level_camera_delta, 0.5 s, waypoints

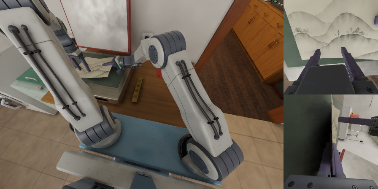R -254 442 515, -92 34 20, -33 -94 8, 2. L -380 438 475, 0 100 0, 97 0 -22, 56. Camera 1335, 0 85 53, 100 0 0

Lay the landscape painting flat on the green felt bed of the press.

R500500500500500500525 L500518500500500500500
